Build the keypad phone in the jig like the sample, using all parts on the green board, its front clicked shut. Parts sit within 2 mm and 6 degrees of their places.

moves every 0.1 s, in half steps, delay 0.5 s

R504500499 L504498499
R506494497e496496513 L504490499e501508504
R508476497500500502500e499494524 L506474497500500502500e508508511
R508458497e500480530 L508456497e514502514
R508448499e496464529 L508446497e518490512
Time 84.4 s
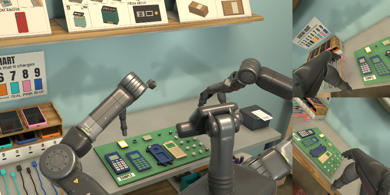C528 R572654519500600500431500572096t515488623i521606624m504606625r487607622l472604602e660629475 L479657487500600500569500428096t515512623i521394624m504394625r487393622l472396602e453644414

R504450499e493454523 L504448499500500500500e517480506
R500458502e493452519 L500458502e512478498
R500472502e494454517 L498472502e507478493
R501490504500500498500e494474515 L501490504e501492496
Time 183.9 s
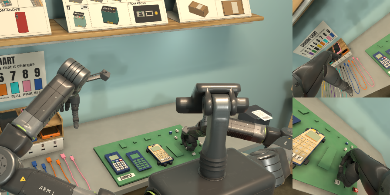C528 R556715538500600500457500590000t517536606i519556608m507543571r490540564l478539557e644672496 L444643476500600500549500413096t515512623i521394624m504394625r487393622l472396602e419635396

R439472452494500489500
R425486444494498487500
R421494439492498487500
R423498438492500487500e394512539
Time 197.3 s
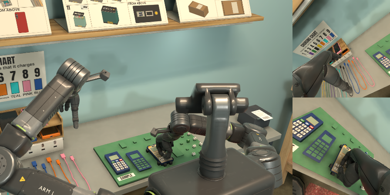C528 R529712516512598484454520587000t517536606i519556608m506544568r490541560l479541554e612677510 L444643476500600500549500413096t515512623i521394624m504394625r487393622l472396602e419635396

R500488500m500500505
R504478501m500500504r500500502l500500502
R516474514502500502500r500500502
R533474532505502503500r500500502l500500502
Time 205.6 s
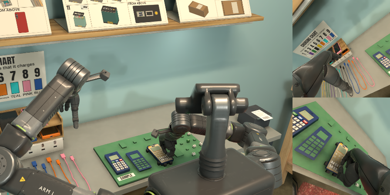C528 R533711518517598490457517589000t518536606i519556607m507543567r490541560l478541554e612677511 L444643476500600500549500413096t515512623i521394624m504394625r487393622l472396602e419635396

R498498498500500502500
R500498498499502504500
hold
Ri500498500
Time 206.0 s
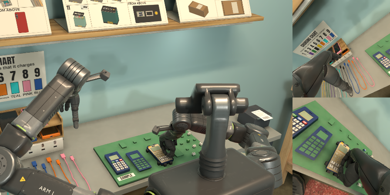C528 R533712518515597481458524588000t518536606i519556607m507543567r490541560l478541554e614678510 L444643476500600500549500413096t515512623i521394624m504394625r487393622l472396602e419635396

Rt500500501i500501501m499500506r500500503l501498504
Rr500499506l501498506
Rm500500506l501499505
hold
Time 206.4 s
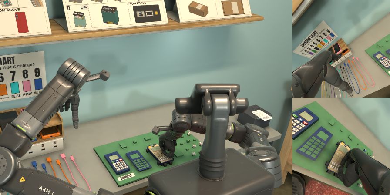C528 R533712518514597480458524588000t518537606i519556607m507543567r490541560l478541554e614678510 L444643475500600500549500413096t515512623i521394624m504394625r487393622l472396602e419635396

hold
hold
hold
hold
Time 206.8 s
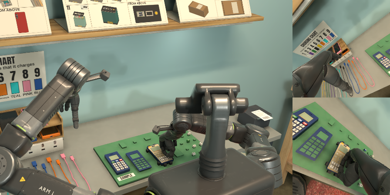C528 R533712518513597480458524588000t518538606i519555607m506543571r490541563l479539557e614678510 L444643476500600500549500413096t515512623i521394624m504394625r487393622l472396602e419635396

hold
hold
hold
hold
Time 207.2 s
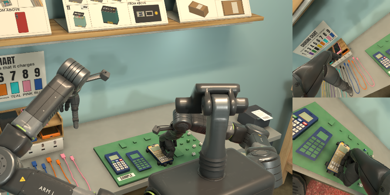C528 R533712518513597480458524588000t518538606i519556608m507543574r490540566l479539560e614678510 L444643476500600500549500413096t515512623i521394624m504394625r487393622l472396602e419635396

hold
hold
hold
hold
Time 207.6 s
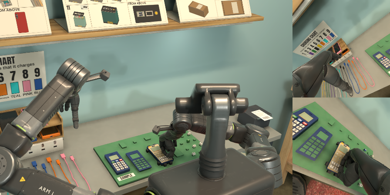C528 R533712518513597480458524588000t518538606i519556608m507543574r490540566l479539560e614678510 L444643476500600500549500413096t515512623i521394624m504394625r487393622l472396602e419635396

hold
hold
hold
hold
hold
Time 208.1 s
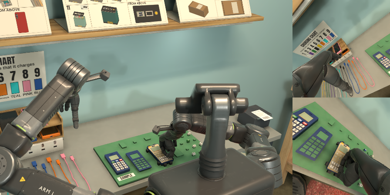C528 R533712518513597480458524588000t518538606i519556608m507543574r490540566l479539560e614678510 L444643476500600500549500413096t515512623i521394624m504394625r487393622l472396602e419635396

hold
hold
hold
hold
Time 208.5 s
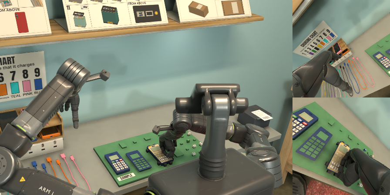C528 R533712518513597480458524588000t518538606i519556608m507543574r490540566l479539560e614678510 L444643476500600500549500413096t515512623i521394624m504394625r487393622l472396602e419635396

hold
hold
hold
hold
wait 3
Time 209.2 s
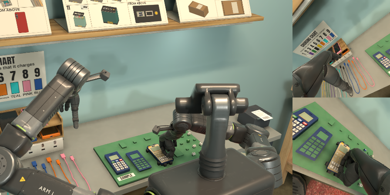C528 R533712518513597480458524588000t518538606i519556608m507543574r490540566l479539560e614678510 L444643476500600500549500413096t515512623i521394624m504394625r487393622l472396602e419635396

hold
hold
Rt500498500i500503500
Rt500497500i499503500
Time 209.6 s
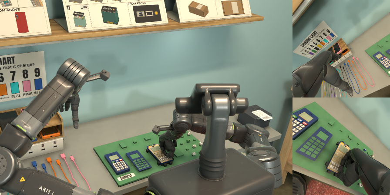C528 R533712518513597480458524588000t518538606i519556608m507543574r490540566l479539560e614678510 L444643476500600500549500413096t515512623i521394624m504394625r487393622l472396602e419635396

hold
hold
hold
R498498502
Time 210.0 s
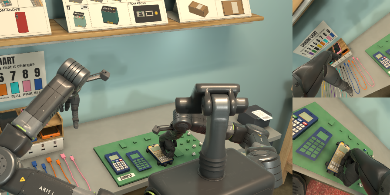C528 R533712518513597480458524588000t518538606i519556608m507543574r490540566l479539560e614678510 L444643476500600500549500413096t515512623i521394624m504394625r487393622l472396602e419635396

R497498505
hold
R500496500
R500488500
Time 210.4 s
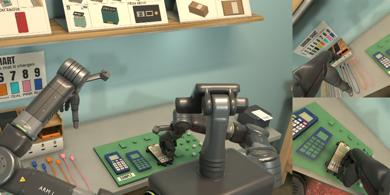C528 R533712518513597480458524588001t518535606i518559608m507543574r490540566l479539560e614678510 L444643476500600500549500413096t515512623i521394624m504394625r487393622l472396602e419635396

R502476500
R519468503505500503500
R542468510509500505500
R571478518513500508500
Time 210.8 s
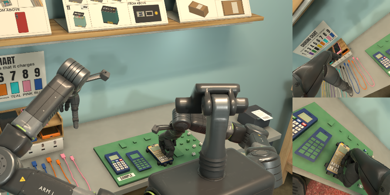C528 R532712519513597480458524588001t518535606i518559608m507543574r490540566l479539560e614678510 L444643476500600500549500413096t515512623i521394624m504394625r487393622l472396602e419635396

R592490525516500512500
R605498528518500514500
R605500528520500511500
R584518522516498510500
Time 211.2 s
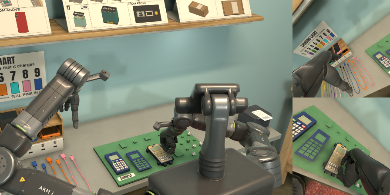C528 R534708520512598482458521588001t518535606i518559608m507543574r490540566l479539560e615676510 L444644476500600500549500413096t515512623i521394624m504394625r487393622l472396602e419635396

R559540516511498507500
R529536506
R510516501
hold
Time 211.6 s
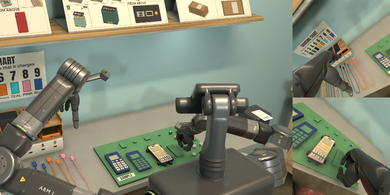C528 R553706525504600493457508590001t518535606i518559608m507543574r490540566l479539560e636673502 L444643476500600500549500413096t515512623i521394624m504394625r487393622l472396602e419635396

hold
hold
R496504499t500498500i500502500
R494510499500502502500
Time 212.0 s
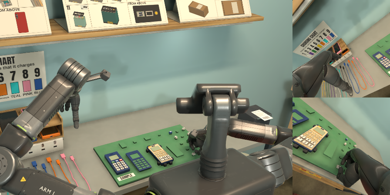C528 R563712528500600500456500590001t518535606i518559608m507543574r490540566l479539560e651667491 L444643475500600500549500413096t515512623i521394624m504394625r487393622l472396602e419635397

R494514499
R498510498
hold
hold
hold
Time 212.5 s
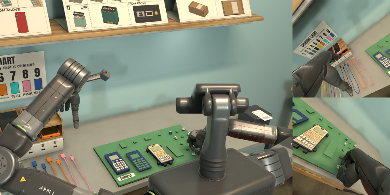C528 R563713528500600500456500590001t518535606i518559608m507543574r490540566l479539560e651668491 L444643476500600500549500413096t515512623i521394624m504394625r487393622l472396602e419635397

Rt500503500i500498500
Rt500503499i500498499m500500499r500500499l500500499
Rt500502500i500498500m499500500r500500501l499500500
Rt500499500r500500501l499500500
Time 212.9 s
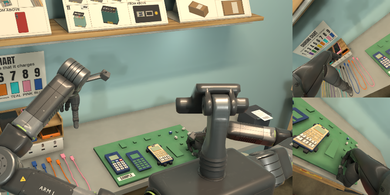C528 R562715528500600500457500590004t518533606i518561608m507543574r490540566l479539560e651669491 L444643476500600500549500413096t515512623i521394624m504394625r487393622l472396602e419635397

Rt500501499i500498499m500500498r500501498l500500498
Rt500502500i500497500m500501501r500501500l501500500
Rt500501499i500498499m500501500r500500499l501500500
Rt500500501i500499501m500500502r500500501
Ri500499500
Rt500501499i500498499m500500498r500500498l500500498
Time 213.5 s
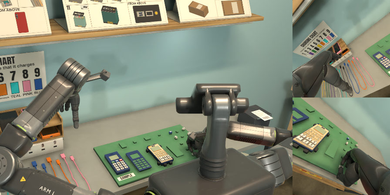C528 R562715528500600500457500590001t518535606i518559608m506543574r490540566l478539560e651669491 L444643476500600500549500413096t515512623i521394624m504394625r487393622l472396602e419635397

Rt500502499m500500497r500500497
Rt500499500i500499500m500500501r500500501l500500501
Rt500502499i500498499m500500501r500500501l500500501
Rm500500498r500500499l500501499
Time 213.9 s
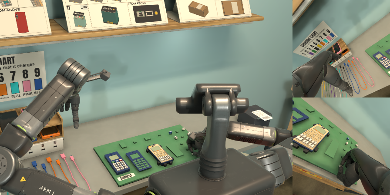C528 R562715528500600500457500590000t518536606i519557607m506544574r490540565l479539559e651669491 L444643476500600500549500413096t515512623i521394624m504394625r487393622l472396602e419635397

R500494498r500500497
R500486498m500500497l501500497
R489470495500500498500m500500497r500500497l500500498
R472452490499500496500l500500498
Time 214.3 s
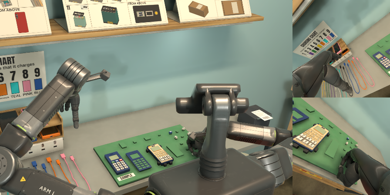C528 R562715528500600500457500590000t518536606i519556607m506543572r490540564l479539558e651669491 L444643476500600500549500413096t515512623i521394624m504394625r487393622l472396602e419635397

R447452483497500492500r500501498e437516551
R424470476494500489500e404526566
R407486473492500487500e381532569
R403494469492498487500e373530560
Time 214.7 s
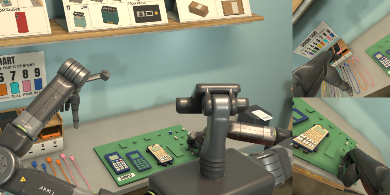C528 R562714528499600500457500590000t517536606i519556607m506543570r490540563l479540557e651669491 L444643476500600500549500413096t515512623i521394624m504394625r487393622l472396602e419635397

R405498469494500487500e372522549
R405502469494500487500e372514538
R415510474494500489500
R439524480495500493500
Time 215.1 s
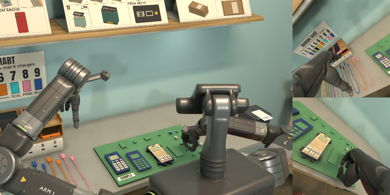C528 R553707526504600498457504590000t517536606i519556607m507543568r490541560l478540555e640672500 L444643475500600500549500413096t515512623i521394624m504394625r487393622l472396602e419635397

R464526487497500496500
R487516494
hold
hold
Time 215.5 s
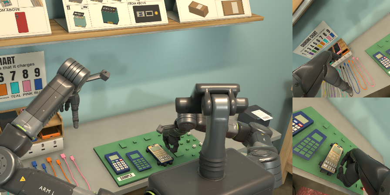C528 R533706520513599493457512590000t517536606i519556607m507543568r490541560l478540555e614676510 L444643476500600500549500413096t515512623i521394624m504394625r487393622l472396602e419635397

R502498498500500500500
hold
hold
hold
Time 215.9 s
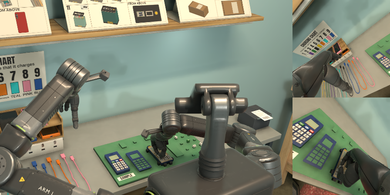C528 R524711517517598490458516589000t517536606i519556607m507543568r490541560l478540555e602679512 L444644475500600500549500413096t515512623i521394624m504394625r487393622l472396602e419635396

R502500502493500505500
R502504502487500510500
R502506502489500508500
R502506500495500505500
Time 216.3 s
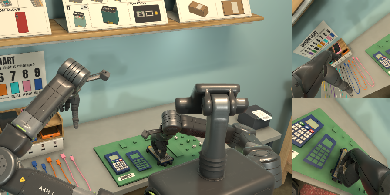C528 R524711517517598490458516589000t517536606i519556607m507543568r490541560l478540555e602679512 L444643475500600500549500413096t515512623i521394624m504394625r487393622l472396602e419635396

R500502500
R498500498
hold
R502498498498500502500
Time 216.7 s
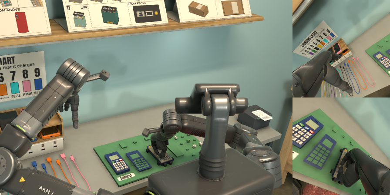C528 R524711517514598486457519588000t517536606i519556607m507543568r490541560l478540555e604680511 L444643475500600500549500413096t515512623i521394624m504394625r487393622l472396602e419635396

Rm500501499
Ri500499500
Rt500501500
Rt500499501i500501501m499500507r500499506l501499505
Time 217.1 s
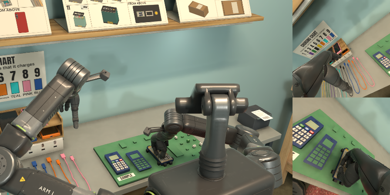C528 R524712517512598483457520588000t517536606i519556607m507543568r490541560l478540555e605680511 L444643475500600500549500413096t515512623i521394624m504394625r487393622l472396602e419635396

Rt500501500i500499500m499499505r500499504l501500503
Ri500500501
Rt500500501i500501500m500500501
R500496500t500498501i499504501m500500502r499500501l500500501
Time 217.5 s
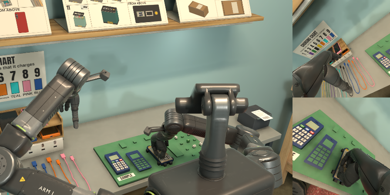C528 R524712517511598483457521588000t518538605i519554606m507544567r490541560l478540555e606681511 L444643475500600500549500413096t515512623i521394624m504394625r487393622l472396602e419635396

Rt500497501i499505501r499500502l500499502
Rr500500502
R502498498
hold
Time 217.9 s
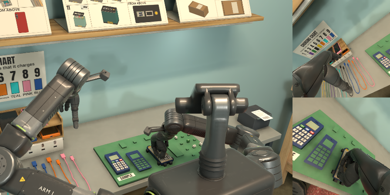C528 R524712517511598483457521588000t518538605i519554607m506543572r491540564l479540558e606681511 L444643475500600500549500413096t515512623i521394624m504394625r487393622l472396602e419635396

R500498502
R499498504
hold
R500494500
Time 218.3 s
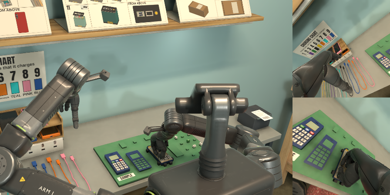C528 R524712517511598483457521588000t518536606i518559608m506543574r490540566l479539559e605680511 L444643476500600500549500413096t515512623i521394624m504394625r487393622l472396602e419635396

R502484500
R507476505
R517474520502500502500
R534478540505500503500
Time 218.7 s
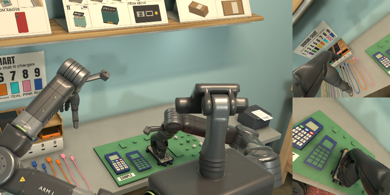C528 R523712517511598483457521588001t518535606i518559608m506543574r490540566l479539560e605680511 L444643475500600500549500413096t515512623i521394624m504394625r487393622l472396602e419635396

R551482559507500505500
R563488574509500505500
R566492580509500505500
R566496580509502507500
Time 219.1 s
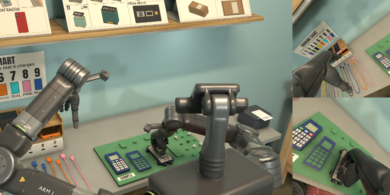C528 R524709518511598483457520588001t518535606i518559608m506543574r490540566l479539560e605679511 L444643475500600500549500413096t515512623i521394624m504394625r487393622l472396602e419635396

R566498580509502507500e564484479
R566498580509500505500e558482480
R566496578509500505500
R566500580509500505500
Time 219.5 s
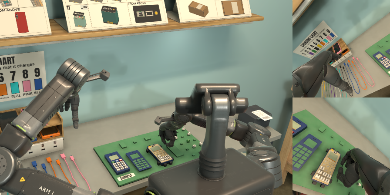C528 R534706531508599488456515589001t518535606i518559608m506543574r490540566l479539560e615677510 L444643475500600500549500413096t515512623i521394624m504394625r487393622l472396602e419635396

R566508578509500507500
R561518572509500505500
R546530554508502503500
R529530534
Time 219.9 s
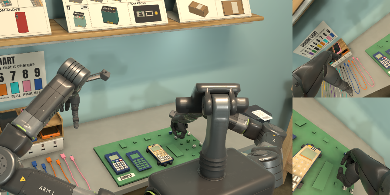C528 R547706548505600493456508589001t518535606i518559608m506543574r490540566l479539560e628674506 L444643476500600500549500413096t515512623i521394624m504394625r487393622l472396602e419635396

R514518516502500502500
R503502504502500502500
hold
R499496496
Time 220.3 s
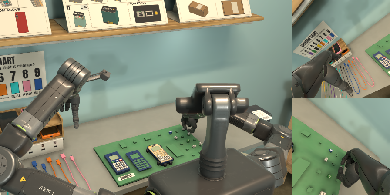C528 R560709564501600498456502590001t518535606i518559608m506543574r490540566l479539560e636673502 L444643476500600500549500413096t515512623i521394624m504394625r487393622l472396602e419635396

hold
hold
hold
hold
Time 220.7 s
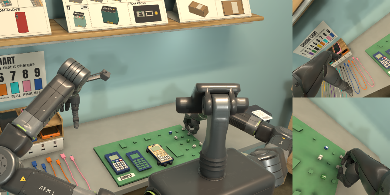C528 R562712567500600500456500590001t518535606i518559608m506543574r490540566l479539560e637674501 L444643476500600500549500413096t515512623i521394624m504394625r487393622l472396602e419635396

hold
R497498496
hold
R497498496
hold
R500496498
hold
R500498498t500498500i500502500
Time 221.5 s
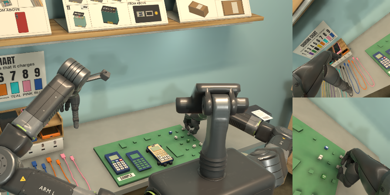C528 R562712567500600500457500590001t518535606i518559608m506543574r490540566l479539560e638674500 L444643476500600500549500413096t515512623i521394624m504394625r487393622l472396602e419635396

R496506499
R495512497
R498512498
R500506498
R500502498
hold
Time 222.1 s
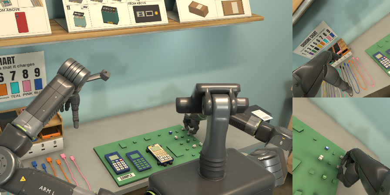C528 R562713567500600500457500590002t518535606i518560608m506543574r490540566l479539560e637674501 L444643476500600500549500413096t515512623i521394624m504394625r487393622l472396602e419635396

hold
hold
Rt500504500i500495500
Rt500502499i500497499r500500499l500500499
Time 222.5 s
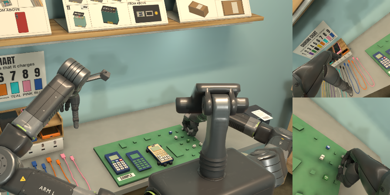C528 R561715567500600500457500590003t518534606i518561608m506543574r490540566l479539560e637675501 L444643476500600500549500413096t515512623i521394624m504394625r487393622l472396602e419635396

Rt500501500i500499500r499500500l500501500
Rt500498500i500499499
Rt500501500i500497499m500500499r500500499l500500499
Rt500502500i500498500m500500501r501500500l501500500
Rt500501499i500499499m500501500
Rt500499500i500500501m500501501r500500501l500500501
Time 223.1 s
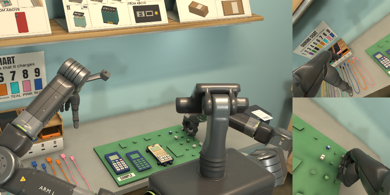C528 R561715567500600500457500590000t518536606i518558608m506543574r490540566l479539560e637675501 L444643476500600500549500413096t515512623i521394624m504394625r487393622l472396602e419635396

Rt500499500i500499500
Rt500502499i500497499m500500498r499500498l500500498
Rm500500497r500500497
Rt500500501i500500501m500500501r500501500l501500500
R500494498t500502499i500498499m500500501r500500501l500500501
